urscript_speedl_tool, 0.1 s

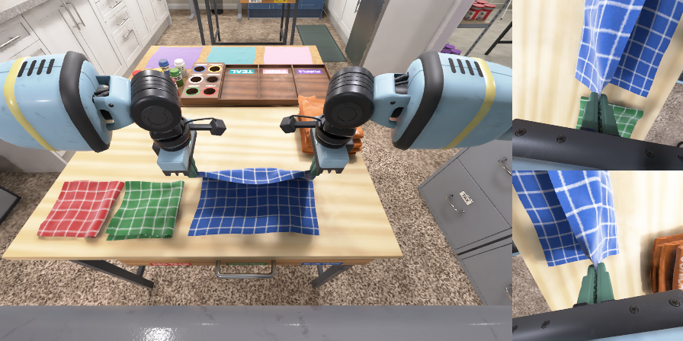R 143 393 302, 0 100 10, 0 -10 100, 2. L -155 397 299, 0 99 10, 0 10 -99, 2. Base. Head 0 53. Camera 1270, 0 80 61, 100 0 0

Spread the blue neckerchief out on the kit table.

speedl(in_tool([-0.001, -0.120, 0.048, -0.09, 0.00, 0.00]), a=5) # right
rq_move(255) # right
speedl(in_tool([0.003, 0.120, 0.044, 0.09, 0.00, 0.00]), a=5) # left
rq_move(243) # left
set_base([0.000, 0.000, 0.00])
set_head([0.00, 0.00])
